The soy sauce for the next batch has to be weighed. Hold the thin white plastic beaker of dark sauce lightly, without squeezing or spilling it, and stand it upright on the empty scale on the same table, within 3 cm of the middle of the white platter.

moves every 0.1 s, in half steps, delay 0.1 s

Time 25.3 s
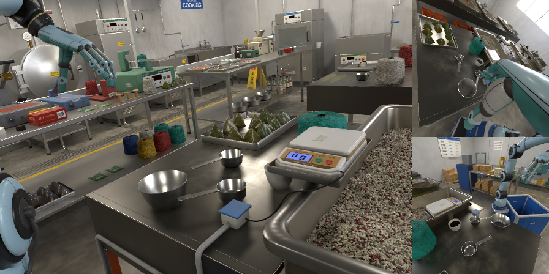C519 R411521457499600501600501507114t518487647i525624648m505625649r485625645l467623622e410487349

hold
R508502501500498500500
R522504503500496500500
R550512502498490498500
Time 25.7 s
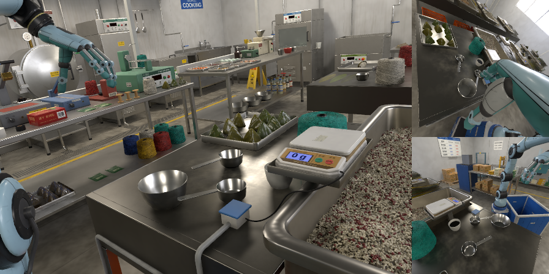C519 R412521457499600501600501507114t518487647i525624648m505625649r485625645l467623622e411487348

R580518502499484496500
R606526503497478496500
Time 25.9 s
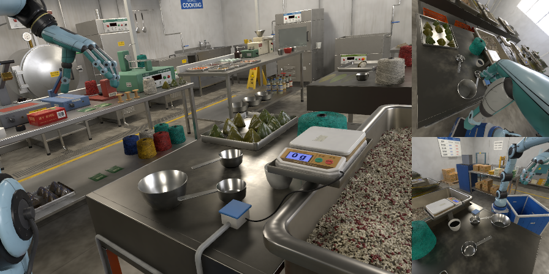C519 R416522457499600501599501510114t518487647i525624648m505625649r485625645l467623622e412486346

R623528503497472496500
R632534505497470494500
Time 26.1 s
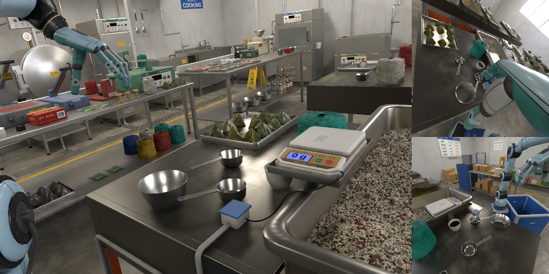C519 R425524458500600499599500516114t518487647i525624648m505625649r485625645l467623622e414486343

R638538505497468494500
R640542508497470494500
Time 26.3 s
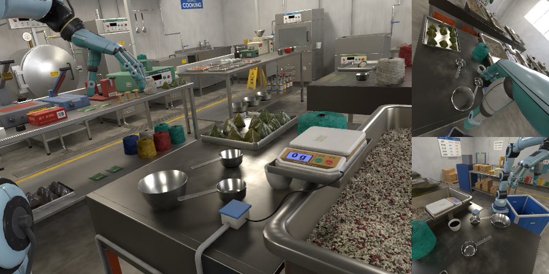C519 R436527459501600498597499525114t518487647i525624648m505625649r485625645l467623622e417485340

R642544506497470494500
R643542504497470492500
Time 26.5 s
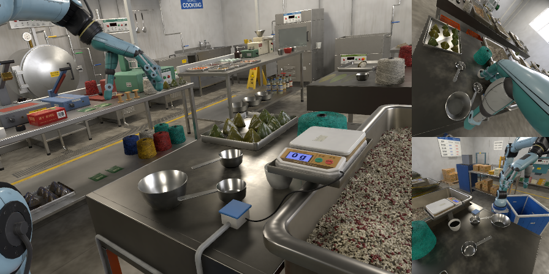C519 R447530459503600497594499533114t518487647i525624648m505625649r485625645l467623622e418485339

R643538504497468492500
R642536506497468492500
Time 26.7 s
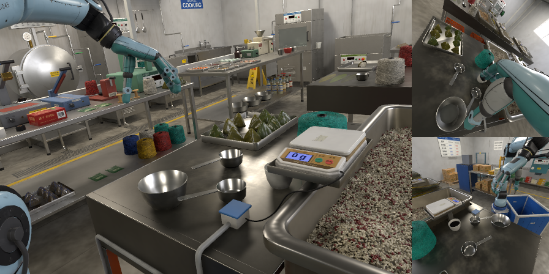C519 R459534460504600496591498541114t518487647i525624648m505625649r485625645l467623622e420485338

R644534508497468492500
R644534508499470492500
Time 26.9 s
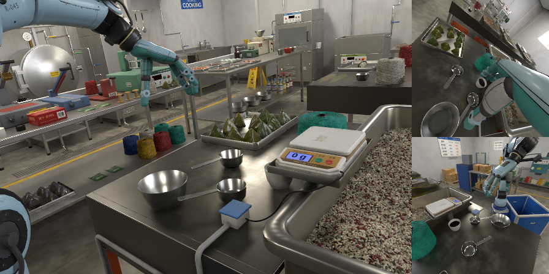C519 R470537461507600495587497550114t518487647i525624648m505625649r485625645l467623622e422485338

R644538506499470492500
R643544504497470494500
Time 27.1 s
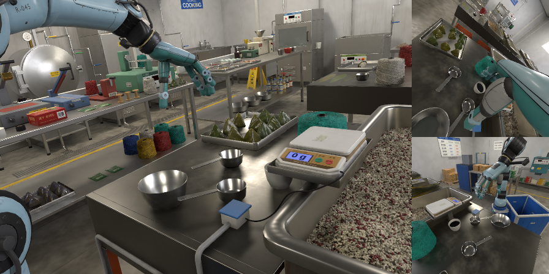C519 R482539462509599494582496557114t518487647i525624648m505625649r485625645l467623622e424486339

R643554504497468494500
R639560503497468492500
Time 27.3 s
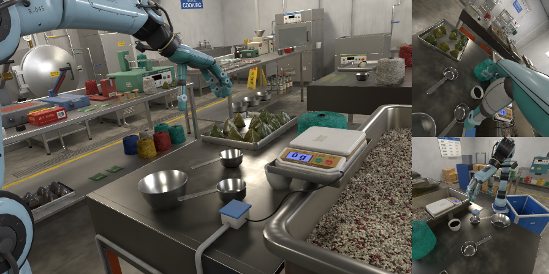C519 R493543462510599494577496564114t518487647i525624648m505625649r485625645l467623622e427486342

R635566503497468492500
R627576500497470492500
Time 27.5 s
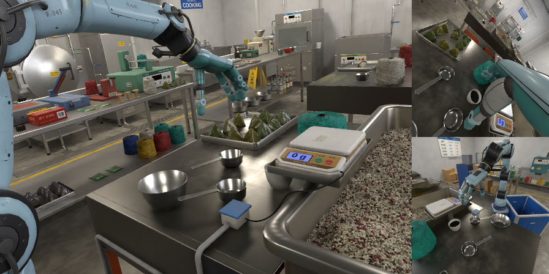C519 R505548463513599494570496571114t518487647i525624648m505625649r485625645l467623622e430487344

R621588497497470494500
R610600494499476494500
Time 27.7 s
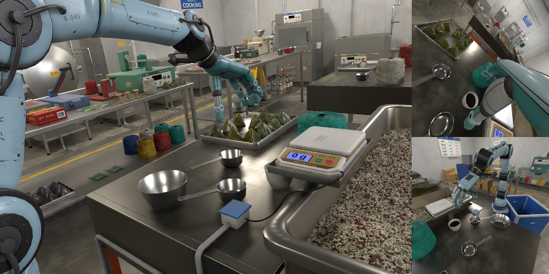C519 R515554463515599494564495577114t518487647i525624648m505625649r485625645l467623622e435489347

R594610492500484496500
R574608491
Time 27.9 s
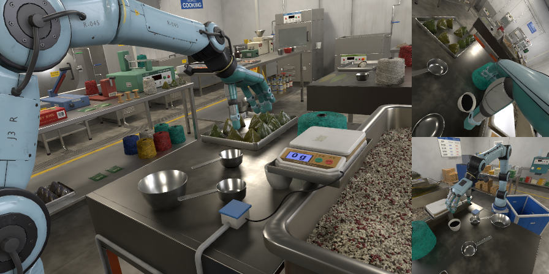C519 R524562463517598494558495581114t518487647i525624648m505625649r485625645l467623622e439490350

R556602491
R539582493
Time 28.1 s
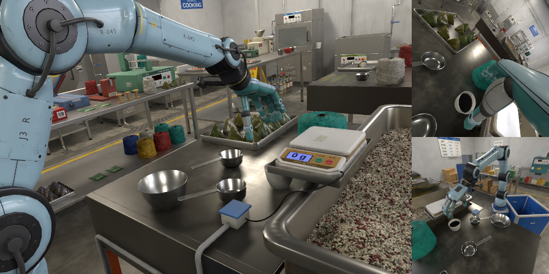C519 R530571462517598494556495583114t518487647i525624648m505625649r485625645l467623622e442492352

R525564495
R512538498
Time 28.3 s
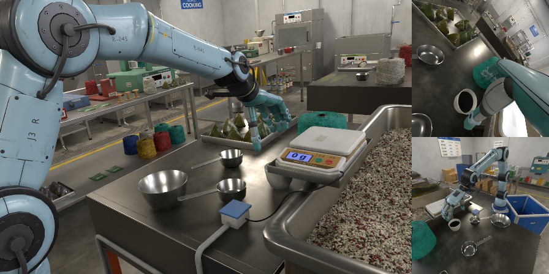C519 R533578461517598495556495583114t518487647i525624648m505625649r485625645l467623622e444493354

R506518499
hold
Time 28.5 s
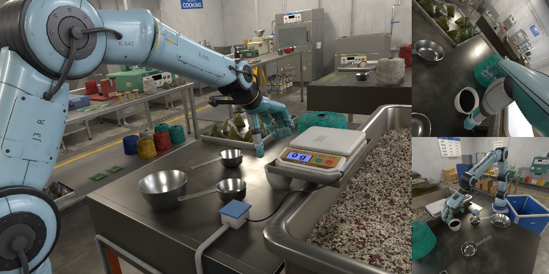C519 R534581461517598495556494583114t518487647i525624648m505625649r485625645l467623622e445493355

hold
hold
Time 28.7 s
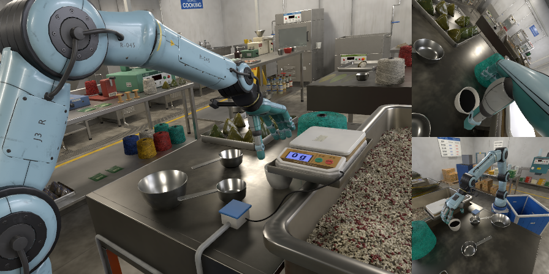C519 R534581461518598495556494582114t518487647i525624648m505625649r485625645l467623622e445494355

R500502500
R500510500
R502522502
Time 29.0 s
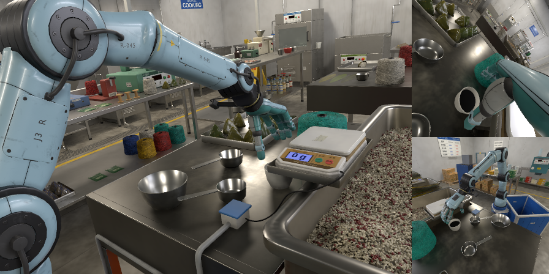C519 R534581461518598495556494582114t518487647i525624648m505625649r485625645l467623622e445494355

R505542505
R509560505
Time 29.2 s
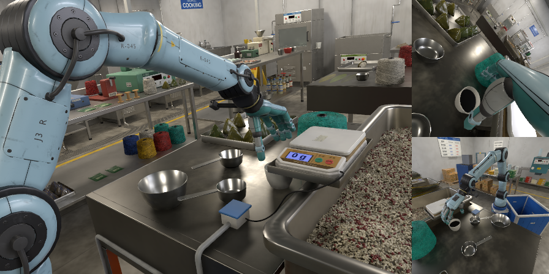C519 R534583461518598495556494582114t518487647i525624648m505625649r485625645l467623622e446494356

R514578504
R514588498
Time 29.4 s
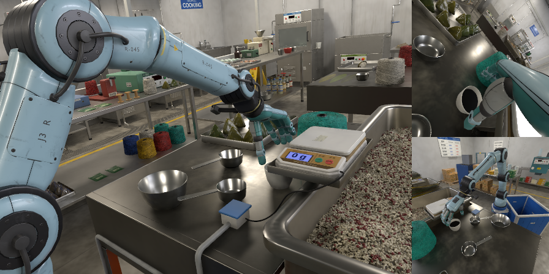C519 R535588462518598495556494582114t518487647i525624648m505625649r485625645l467623622e448496358

R515586494
R513574492
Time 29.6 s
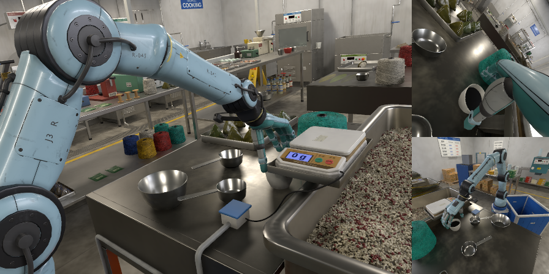C519 R536596462517598495556495582114t518487647i525624648m505625649r485625645l467623622e450497360

R511560493
R509548495t500501501i500498501m500498500r500498500l500499501
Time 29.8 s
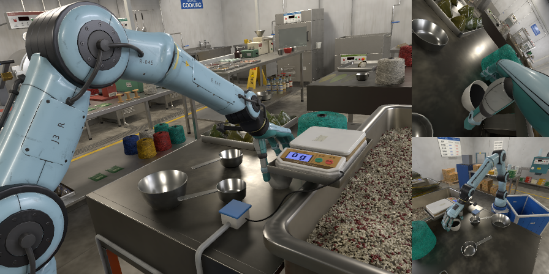C519 R537602461517598495556495582114t518487647i525624648m505625649r485625645l467623622e451499361

R506536497t500505501i500495501m500495500r500495500l500497502
R504526497m500495500r500495500
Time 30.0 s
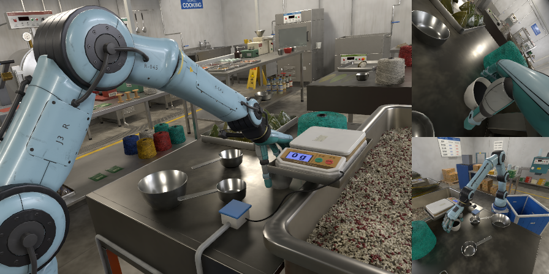C519 R538605461518598495556494583114t518488647i525623649m505624649r485624645l467622623e453500362

Rt500504501i500499500m500499500l500497502
Rt500507501i500498500m500499500
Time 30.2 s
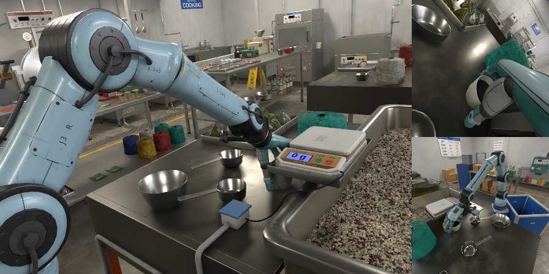C519 R538608461517598495556494582110t518492648i525619649m505620649r485620645l467620624e453500363

Rt500501500i500499500m500499500
Rm500498500
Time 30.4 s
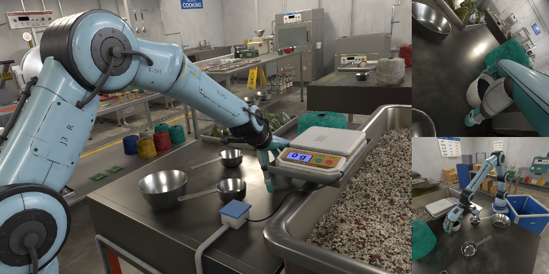C519 R539608461518598495556494582105t518496649i525618650m505620649r485620645l467618625e453500363

hold
Rt500498500
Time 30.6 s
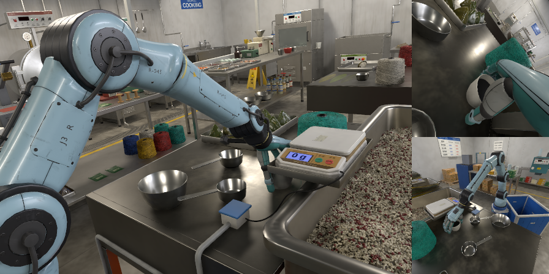C519 R539608460518598495556494582107t518494648i525618649m505619649r485620645l467618625e453500363

Rt500503500i500497500m500497500r500496500l500499500
Rt500504500i500496500m500495500r500495500l500498501
Ri500496500m500495500r500495500l501500500
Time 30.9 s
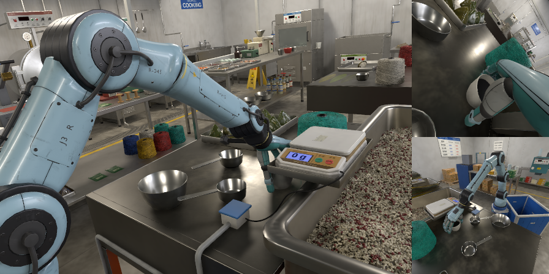C519 R539608460518598495556494582104t518495648i525616650m505617649r485618645l467617625e453500363

Rt500503500i500496500m500495500r500495500l500502499
Rt500504500i500496500m500495500r500495500l500499501
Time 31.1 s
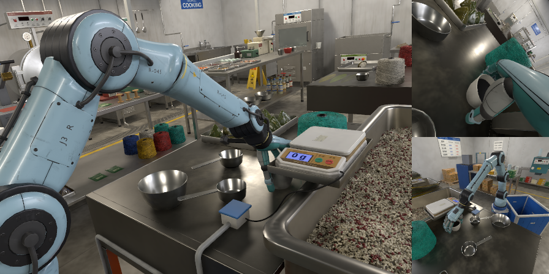C519 R539608460518598495556494582098t518497648i525613650m505614649r485615645l467618625e453500363

Rt500504500m500495500r500495500l500499501
Rt500504500i500497500m500495500r500495500l500501500
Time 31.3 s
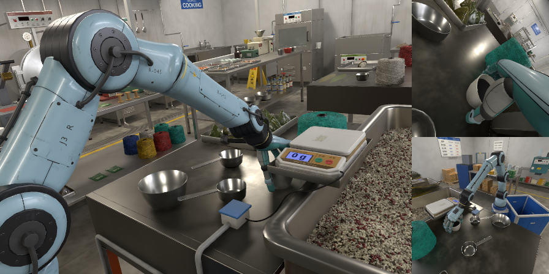C519 R539608460518598495556494582093t518500648i525611650m505610649r485611645l467618625e453500363

Rt500504500i500496500m500495500r500495500l500499501
Rm500495500r500495500l500496502
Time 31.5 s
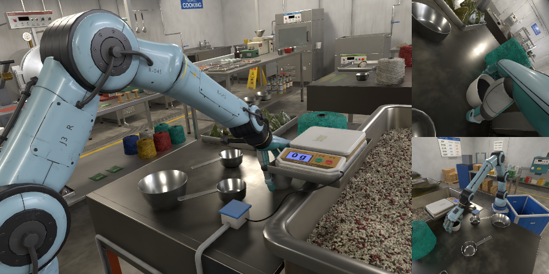C519 R539608460518598495556494582088t518502648i525609650m505607649r485608645l467618625e453500363

Rt500503500i500496500m500495500r500495500l500496502
Rt500503500i500496500m500495500r500495500l500496502
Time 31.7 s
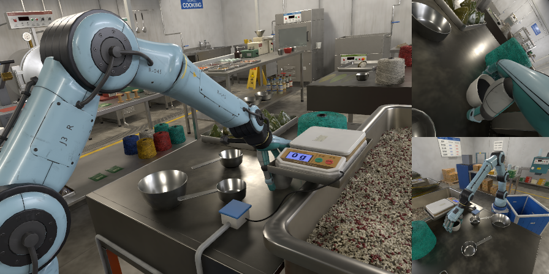C519 R539608460518598495556494582083t518504648i525607649m505604649r485605645l467614627e453500363

Rt500503500m500495500r500495500l500496502
Rt500503500i500496500m500495500r500495500
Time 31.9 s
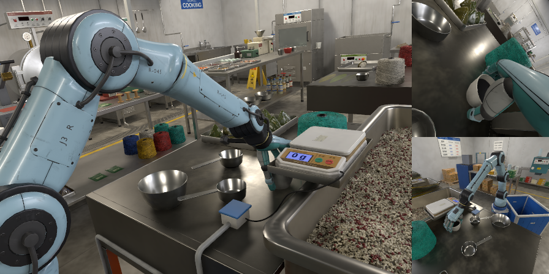C519 R539608460518598495556494582079t518506648i525604649m505601649r485602645l467612628e453500363

Rt500504500i500496500m500499500r500495500l500496502
Ri500496500m500501500r500495500l500495501
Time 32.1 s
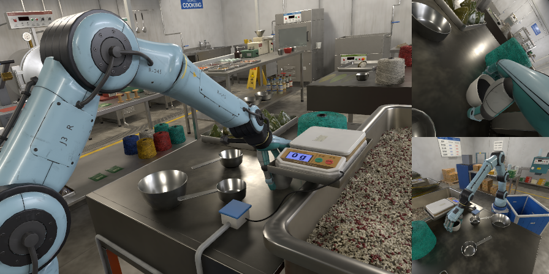C519 R539608461518598495556494582075t518507648i525602649m505599649r485599645l467609629e453500363

Rt500499500i500496500r500495500l500495501
Ri500496500r500495500l500494500
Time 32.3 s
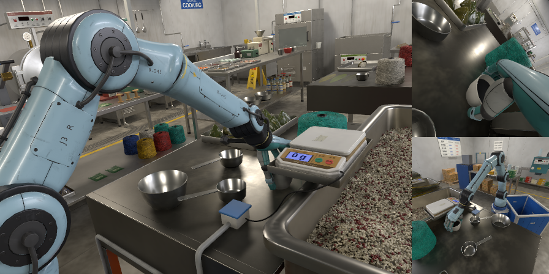C519 R539608460518598495556494582074t518508648i525599649m505600649r485595645l467605630e453500363

Ri500496500r500495500l500495500
Ri500495500r500499500l500496500
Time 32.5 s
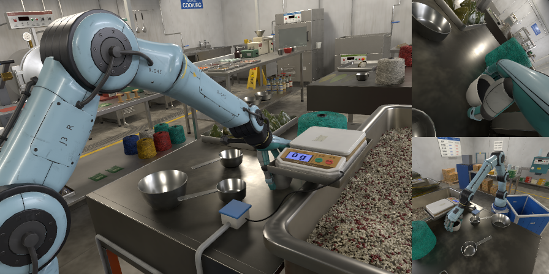C519 R539608460518598495556494582074t518507648i525597649m505601649r485593645l467601630e453500363

Rt500504500i500499500m500499500r500502500l500496500
Rt500507500m500498500
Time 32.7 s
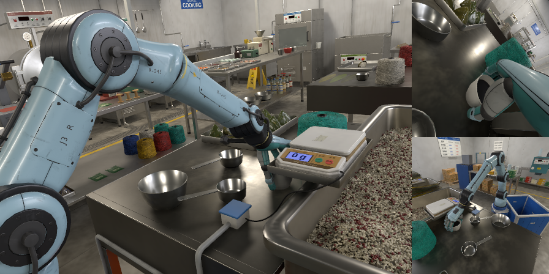C519 R539608461518598495556494582074t518506648i525596650m505600649r485592645l467599630e453500363

Rr500501500
Rt500506500i500497500m500498500r500499500l500498500
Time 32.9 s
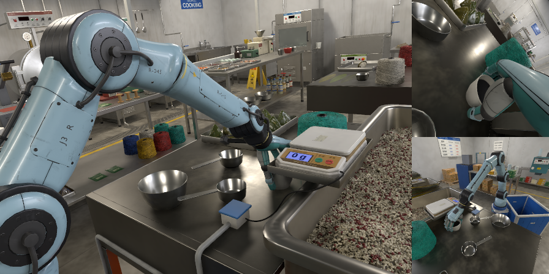C519 R539608460518598495556494582072t518508648i525597650m505599649r485594645l467597630e453500363

Ri500495500m500497500r500499500
Rl500498500
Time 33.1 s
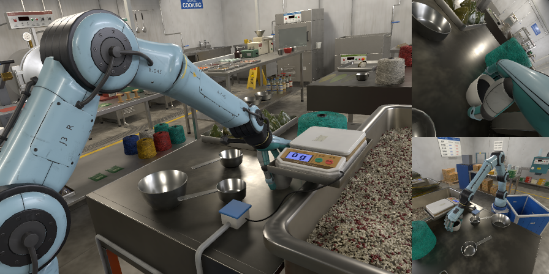C519 R539608460518598495556494582071t518509648i525597650m505599649r485593645l467596630e453500363

hold
hold
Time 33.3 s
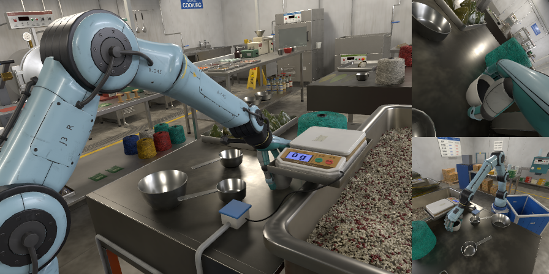C519 R539608460518598495556494582071t518509648i525596650m505598649r485593645l467595630e453500363

hold
hold
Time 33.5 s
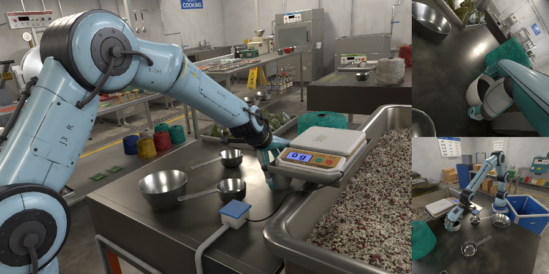C519 R539608460518598495556494582070t518509648i525596650m505598649r485593645l467594630e453500363

hold
hold
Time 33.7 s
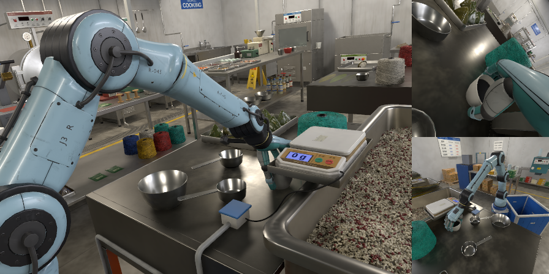C519 R539608460518598495556494582070t518509648i525596650m505598649r485593645l467594630e453500363

hold
hold
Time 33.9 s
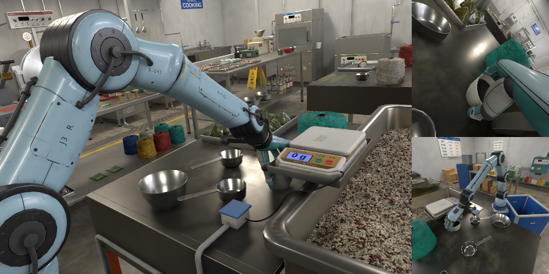C519 R539608460518598495556494582070t518509648i525596650m505598649r485593645l467594630e453500363

hold
hold
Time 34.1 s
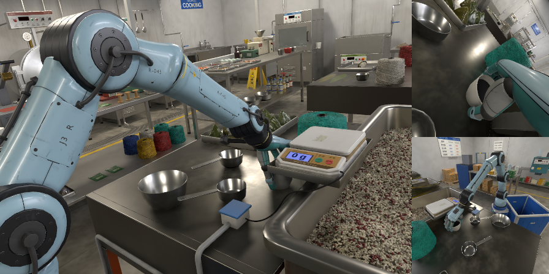C519 R539608460518598495556494582070t518509648i525596650m505598649r485593645l467594630e453500363

hold
hold
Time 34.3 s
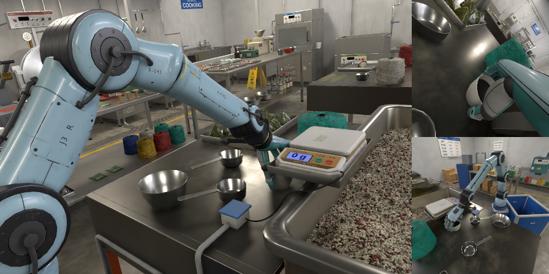C519 R539608460518598495556494582070t518509648i525596650m505598649r485593645l467594630e453500363

hold
hold
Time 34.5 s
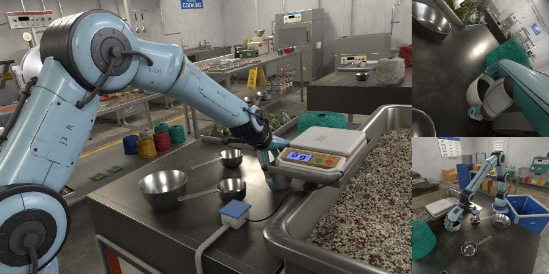C519 R539608460518598495556494582070t518509648i525596650m505598649r485593645l467594630e453500363

hold
hold
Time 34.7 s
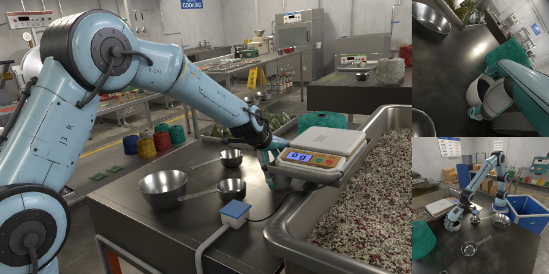C519 R539608460518598495556494582070t518509648i525596650m505598649r485593645l467594630e453500363

hold
R500496500
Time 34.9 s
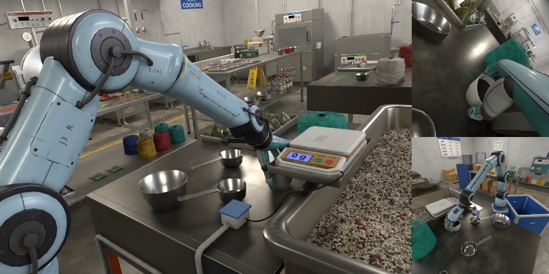C519 R539608460518598495556494582070t518509648i525596650m505598649r485593645l467594630e453500363

R500492500
R498486500
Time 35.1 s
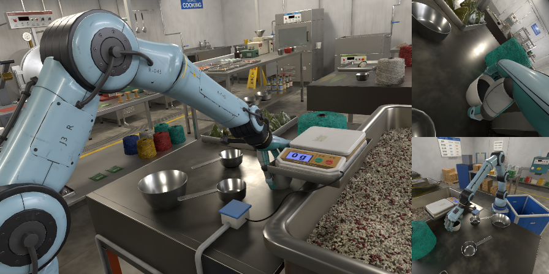C519 R539608460518598495556494582070t518509648i525596650m505598649r485593645l467594630e453500362

R498478500
R496472503
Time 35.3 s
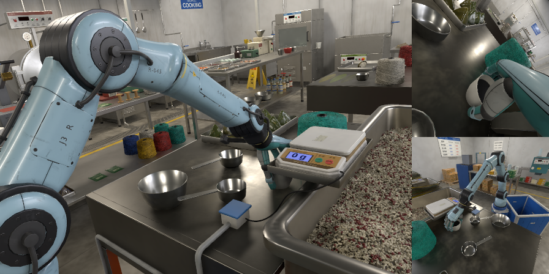C519 R538607460518598495556494582070t518509648i525596650m505598649r485593645l467594630e453500362

R493468505
R493470507
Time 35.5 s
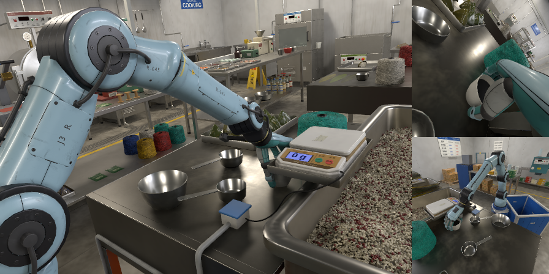C519 R538605461518598495556494582070t518509648i525596650m505598649r485593645l467594630e452499361

R493478505
R496486503
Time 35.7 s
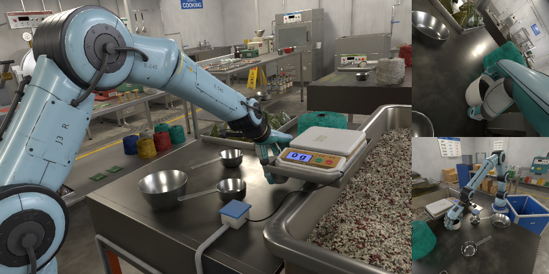C519 R538602461518598495556494582070t518509648i525596650m505598649r485593645l467594630e451499361

hold
R500496500
